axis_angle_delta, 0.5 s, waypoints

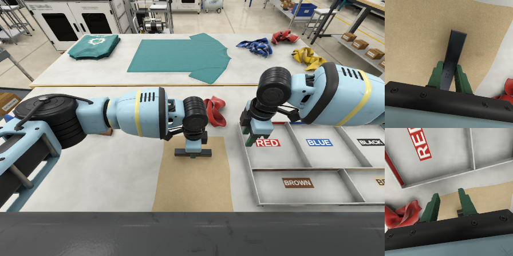R 453 -190 935, 0 1 -100, -100 2 0, 40. L 440 -3 858, 0 1 -100, 100 -1 0, 25. Base. Head 0 52. Camera 162 -1 1360, 62 0 -79, 0 -100 0

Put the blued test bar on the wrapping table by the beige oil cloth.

right position: 0.0 0.1 0.1
left position: 0.0 -0.2 -1.3; rotation: -0.79 -0.61 -0.06 0.3; gripper: 0.0
head: -0.1 0.0
